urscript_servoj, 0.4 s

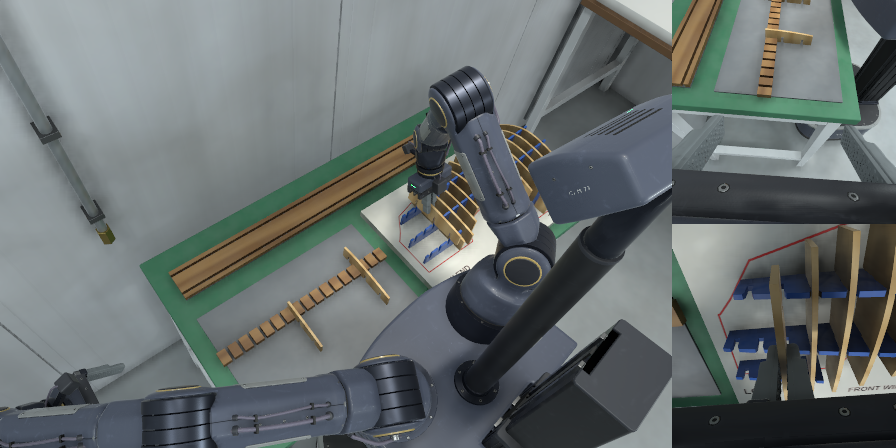R joints -21 48 -54 113 22 44 -33, 344 -313 92, -26 3 -97, -11 -99 -1, 5. L joints 55 49 8 48 10 109 -142, 395 510 211, -9 -76 -64, -99 11 0, 110. Torso joints 506. Base. Camera -22 465 1191, 37 -42 -83, -69 -72 5
servoj([-0.3662, 0.8411, -0.9491, 1.9674, 0.3871, 0.7639, -0.5722]) # right
rq_move(243) # right
servoj([0.9520, 0.8523, 0.1375, 0.8363, 0.1760, 1.9045, -2.4805]) # left
rq_move(0) # left
set_torso([0.506])
set_base([0.000, 0.000, 0.0000])

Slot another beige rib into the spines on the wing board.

servoj([-0.3466, 0.8570, -0.9301, 1.9681, 0.3979, 0.7412, -0.5785]) # right
rq_move(255) # right
set_base([0.000, 0.000, -0.0001])
